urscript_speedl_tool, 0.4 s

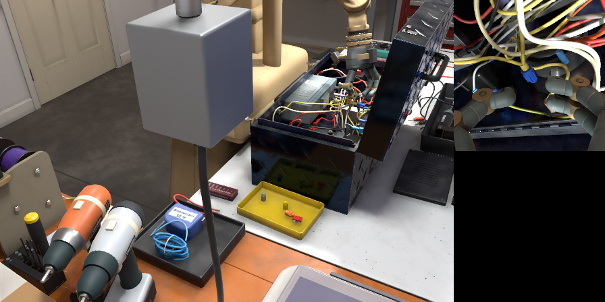R 304 490 962, 9 94 -32, 82 11 56, 24, tips 0 -19 108, 10 20 110, -10 21 110. Camera 647, -3 54 84, 100 5 0

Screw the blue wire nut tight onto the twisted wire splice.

speedl(in_tool([0.002, -0.012, -0.020, -0.58, 0.01, 0.13]), a=5)
rq_move(202)
set_thumb([0.000, 0.000, 0.000])
set_index([0.000, 0.000, 0.000])
set_middle([0.000, 0.000, 0.000])
